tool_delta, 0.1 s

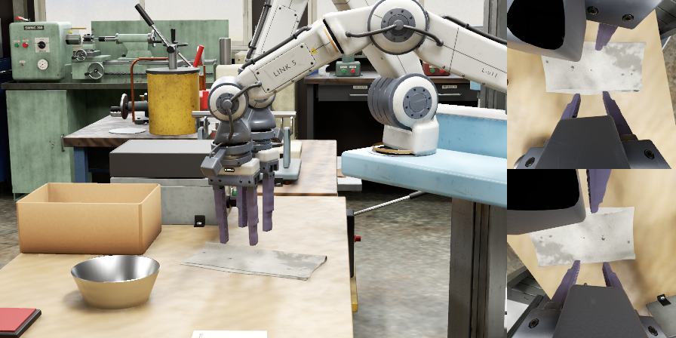R -2 388 1502, 0 100 -1, -82 0 57, 43. L -30 388 1405, 5 99 12, 94 -1 -33, 42. Camera 451, 0 19 98, 100 1 0

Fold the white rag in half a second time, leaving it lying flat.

R507491505500500485500 L502491505499501515500
